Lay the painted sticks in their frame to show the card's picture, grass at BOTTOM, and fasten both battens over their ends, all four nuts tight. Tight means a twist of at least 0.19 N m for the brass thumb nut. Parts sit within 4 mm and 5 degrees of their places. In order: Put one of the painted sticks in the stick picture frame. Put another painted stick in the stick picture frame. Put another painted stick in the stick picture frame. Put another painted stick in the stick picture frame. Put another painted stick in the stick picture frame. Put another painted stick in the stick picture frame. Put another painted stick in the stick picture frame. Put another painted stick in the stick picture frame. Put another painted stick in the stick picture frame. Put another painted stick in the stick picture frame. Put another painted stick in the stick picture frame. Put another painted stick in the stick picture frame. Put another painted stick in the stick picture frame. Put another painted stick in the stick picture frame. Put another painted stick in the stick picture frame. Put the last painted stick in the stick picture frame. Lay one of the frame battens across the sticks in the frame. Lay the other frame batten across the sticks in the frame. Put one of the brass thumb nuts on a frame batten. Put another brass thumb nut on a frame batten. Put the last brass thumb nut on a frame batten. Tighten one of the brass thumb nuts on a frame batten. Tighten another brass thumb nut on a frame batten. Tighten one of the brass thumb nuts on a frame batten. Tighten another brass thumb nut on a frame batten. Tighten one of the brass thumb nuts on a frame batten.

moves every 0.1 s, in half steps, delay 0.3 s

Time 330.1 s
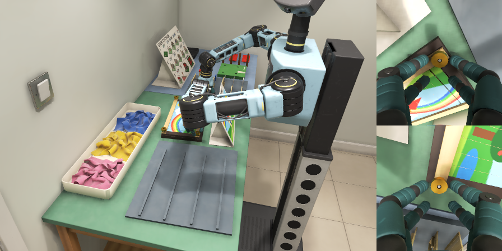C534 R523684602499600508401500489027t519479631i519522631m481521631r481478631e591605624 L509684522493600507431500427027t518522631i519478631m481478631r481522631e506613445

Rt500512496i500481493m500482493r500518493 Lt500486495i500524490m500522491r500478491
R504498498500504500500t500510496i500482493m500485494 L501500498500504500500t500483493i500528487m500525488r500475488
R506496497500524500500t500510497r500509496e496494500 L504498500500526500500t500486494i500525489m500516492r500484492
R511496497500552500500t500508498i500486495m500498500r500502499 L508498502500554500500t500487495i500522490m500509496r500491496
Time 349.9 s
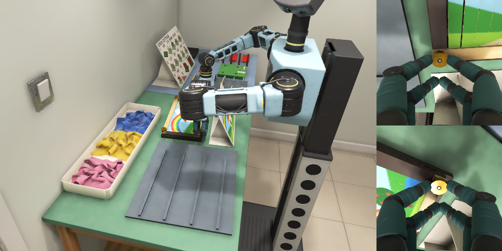C534 R524685594503599487596500527018t518483630i519517631m481506627r481496627e592606624 L516684519509600498523500597019t518518631i519483631m481493628r481507628e505607447

R495496493499536502500 Li503513495
R497496494499522502500t500521490i500466480m500477485 Li503513495m500500499r500499500
Rt500520491i500467481m500478486r500522485 Lt500495498i503513495m500499500r500501500
Ri500467482r500522486 Li503512495
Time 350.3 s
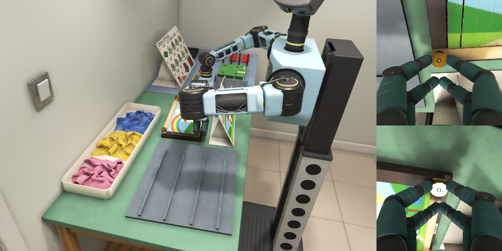C534 R523685594500599487600500500016t519484630i519516630m481505627r481496627e593606624 L516684519509600497523500597019t518517631i519482631m481493628r481507628e505607447

Rt500519491i500468482m500479487r500521486 Lt500495499i503512496
Li503514495m500501500r500499500
Rt500510496i500483493m500489494r500511494 Lt500497499i501507498r500499500
Rt501500500i500499500m500499500r500501500 Lt500500499i500500501m500500499r500499500
Rt500498500i500502500m500502500r500498500 Lt500502500i500498500m500497500r500502500
Rt500496500i500503500m500504500r500496500 Lt500504500i500496500m500495500r500505500
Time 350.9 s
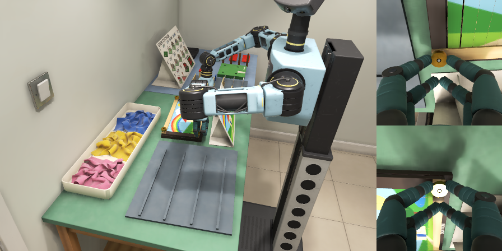C534 R523685595499599487600500491015t518485630i519516631m481505627r481495627e593606624 L516684519509600497523501597019t519517631i519482631m481492628r481508628e505607447

Rt500493500i500505499m500511501r500489501 Lt500506500i500495499m500490501r500511501
Rt500492500i500505499m500512502r500487502 Lt500506500m500489502r500512502
Rt500496501i500505500m500512503r500487503 Lt500502500m500490502r500511502
Ri500501500m500508502r500491502 Li500499500m500493502r500507502
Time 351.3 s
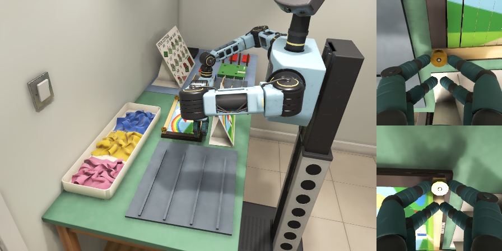C534 R523685594498599487600500491023t518482630i519520631m481508628r481492628e593606624 L516684519509600498523500597025t519520631i519479632m481489628r481510628e505607447

R505498496504484500500m500505501 L500498496500516500500
R509494496510456499500m500503501 L498498492502542501500m500497501r500503501
R512494495512426500500r500498500 L495498488502568501500m500498501
R514494499509404501500 L494498487500590500500
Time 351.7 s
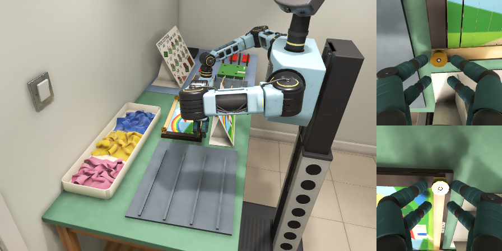C534 R523685594498599487600500491032t518476631i519525631m481521630r481479631e593606624 L516684519509600497524500597031t519523631i519476631m481479630r481521630e505607447

R517498503503392502500m500501500 L492498486500596500500
R517498507500386500500 L491498488500590500500
R516500509500392500500 L494502490500568500500
R511500509500402500500e491494499 L497504494500538500500
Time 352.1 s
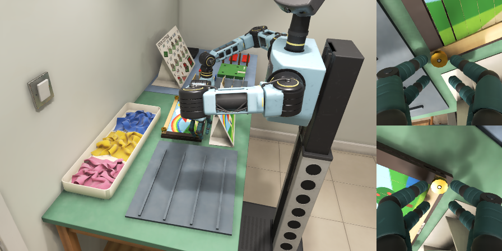C534 R525684594503600493593500538031t518476631i519524631m481523631r481477631e592606624 L515684517507600494563500578031t519523631i519476631m481477631r481523631e505606447

R508500507500426500500
R502500504500458500500 L501502498
hold
hold
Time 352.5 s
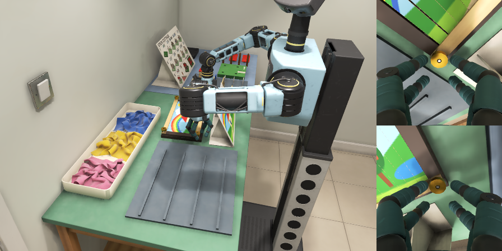C534 R528685596507600496550500586031t518476631i519524631m481523631r481476631e592606624 L514685516505600492587500549031t519523631i519476631m481476631r481523631e505605447

hold
Rt500505500i500496500m500495500r500504500
hold
Ri500496500r500504500
Rt500499500i500496500m500495500r500504500
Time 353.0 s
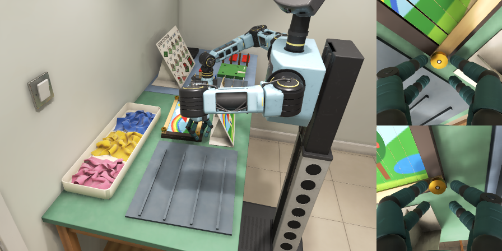C534 R528685596507600496540500592031t518476631i519524631m481523631r481476631e591605624 L514685516505600492588500548031t519523631i519476631m481476631r481523631e505606447

Ri500496500r500504500
Ri500496500r500504500
Rt500507498i500493498m500493497r500507498
Rt500516494i500481492m500481491r500519492 L501500498
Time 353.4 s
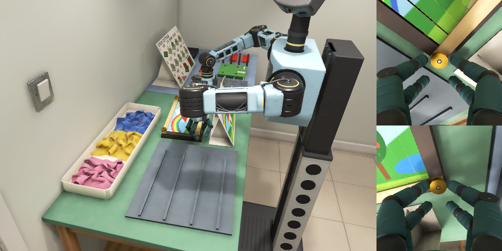C534 R528685596507600496540500592024t518479631i519519631m481518631r481481631e591605624 L514685516505600492587500548031t519523631i519476631m481476631r481523631e505606447

Rt500524490i500471484m500470483r500529484
Ri500471483
Ri500472485m500482490r500518490 Lt500495500i500506500m500506500r500495500
Rt501519492i500474486m500485491r500516491 Lt500497500i500504499m500504499r500497499
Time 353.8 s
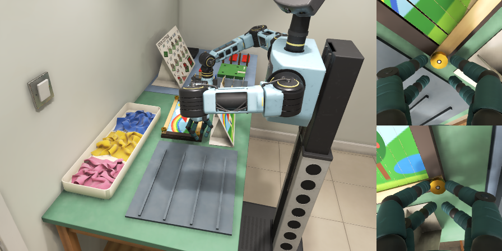C534 R528685596507600496540500592018t518481630i519515630m481507627r481492627e591605624 L514685516505600492587500548031t519523631i519476631m481476631r481523631e505606447

Rt501518493i500476488m500486493r500514492 Lt500491497i500516495m500516495r500485495
Ri500477489m500487494r500513493 Lt500496500i500505500m500505500r500496500
Rt500517494m500488494 Lt500499501i500499501
Ri500478490r500512494 Lt500502501m500500502r500501503
Rt500516494i500479490m500489494 Lt500502500m500502501r500498501
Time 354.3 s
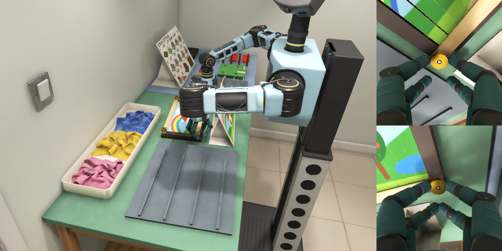C534 R528685596507600496540500592017t519481630i519515630m481505626r481494627e591605624 L514685516505600492587500548022t519519630i519481630m481482630r481519630e505606447

Rr500511494
Rt500515495i500480491m500490495r500510495 Lt500491497i500513496m500510496r500490496
Rm500491495 Lt500482493i500526488m500522488r500478488
Ri500481491 L501498498500502500500t500474488i500537479m500532479r500468480
Ri500481492r500509496 L499498497500516500500m500525483r500475483
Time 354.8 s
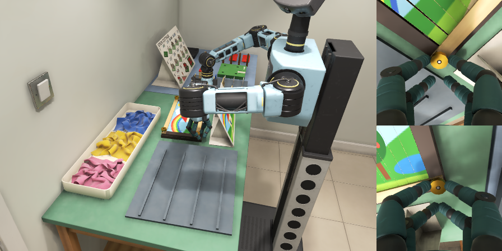C534 R528685596507600496540500592018t519481630i519515630m481505627r481494627e591605624 L514685516505600492587500548024t519520631i519480631m481487631r481514631e505606447

Rt500514495i500482492m500492496 L498498496500530500500r500476484e500492504
Rr500508496 L496498495502540501500i500535479
L495498497502544501500
Ri500483493m500493497 L495498497502544501500
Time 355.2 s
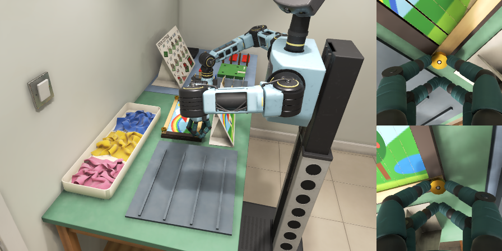C534 R528685596507600496540500592018t518481630i519515630m481505627r481493627e591605624 L514685516505600492589500546017t519516630i519483631m481496627r481506627e505606448

L495498497500542500500
Rt500513496r500508496 L495498497500530500500
hold
hold
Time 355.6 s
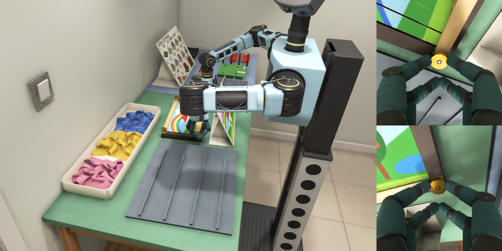C534 R528685596507600496540500592018t518481630i519515630m481505627r481493627e591605624 L513685516502600491598500522017t519516630i519483631m481496627r481506627e505604448

hold
Ri500484494m500494497r500506497 L497498498500520500500
L495498497500540500500
Rt500512496i500485494 L494498499502554501500
